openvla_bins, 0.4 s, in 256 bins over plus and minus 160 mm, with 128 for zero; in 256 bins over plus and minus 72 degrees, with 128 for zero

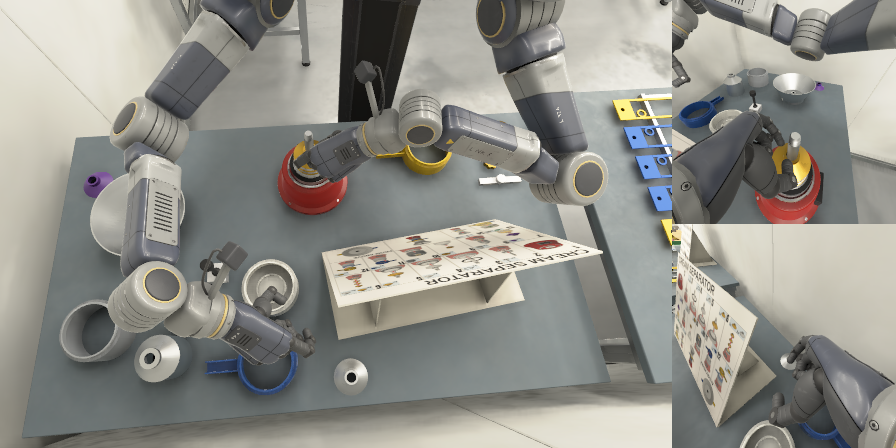R -65 150 586, 36 -5 93, 64 74 -21, 32, tips 16 14 108, 15 79 109, 6 44 74, -10 40 66, -21 39 60. L -47 -146 713, -41 -18 90, 77 -60 23, 13, tips 17 -27 107, 18 -64 109, 6 -45 63, -10 -43 55, -22 -42 51. Base. Camera 791, 2 -33 -94

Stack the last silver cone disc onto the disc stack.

130 190 158 137 143 141 87 128 128 128 128 128 128 128 128 128 128 128 128 128 128 128 163 145 96 127 129 130 85 126 137 129 126 117 129 128 130 135 128 130 133 128 129 133 128 128 128
